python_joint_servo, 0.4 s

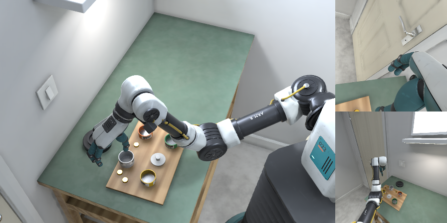R joints 63 5 86 13 -109 -8, 626 -237 233, 0 0 -100, 97 23 0, 72, tips 15 3 125, 24 90 126, 6 91 125, -10 40 66, -22 39 60. Torso joints 330. Base. Camera 661 352 1103, -21 -61 -76, -95 32 1
arm.servo_j([1.096, 0.080, 1.500, 0.222, -1.909, -0.144])
arm.gripper.move(0.072)
arm.move_thumb(0.015, 0.003, 0.125)
arm.move_index(0.024, 0.090, 0.126)
arm.move_middle(0.006, 0.091, 0.125)
arm.move_ring(-0.010, 0.040, 0.066)
arm.move_little(-0.022, 0.039, 0.060)
torso.move(0.330)
base.move(0.000, 0.000, 0.000)

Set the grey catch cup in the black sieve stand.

arm.servo_j([0.868, 0.309, 1.632, 0.499, -1.816, -0.183])
arm.move_index(0.023, 0.090, 0.125)
arm.move_little(-0.021, 0.039, 0.060)
